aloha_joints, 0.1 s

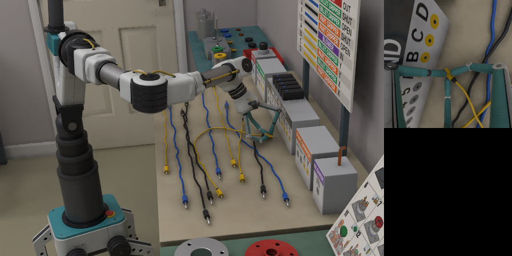R joints 91 80 -88 103 -120 69 61, 602 -502 -2, 44 -28 -85, -72 45 -53, 13, tips 0 -11 166, 12 6 167, -12 6 166. Torso joints 251. Base. Camera -250 -1905 877, 33 83 -45, 91 -40 -6
[1.587, 1.398, -1.542, 1.792, -2.094, 1.196, 1.066, 0.07, 0.000, -0.011, 0.166, 0.012, 0.006, 0.167, -0.012, 0.006, 0.166, 0.251, 0.000, 0.000, 0.000]

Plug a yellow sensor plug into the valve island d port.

[1.605, 1.401, -1.524, 1.795, -2.076, 1.225, 1.048, 0.00, 0.000, -0.008, 0.164, 0.005, 0.003, 0.163, -0.005, 0.003, 0.162, 0.251, 0.000, 0.000, 0.000]
